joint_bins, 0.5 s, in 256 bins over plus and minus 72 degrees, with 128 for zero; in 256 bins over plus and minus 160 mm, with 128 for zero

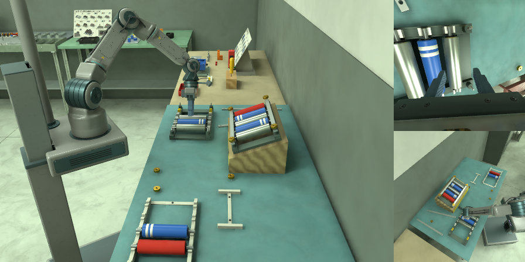R joints -38 51 -42 99 17 55 28, 534 11 956, -22 -32 -92, -53 -75 39, 54. Torso joints 614. Base. Camera -189 -1313 1637, 44 77 -46, 86 -51 -3

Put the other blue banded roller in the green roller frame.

143 113 128 158 126 101 107 125 128 128 128 128
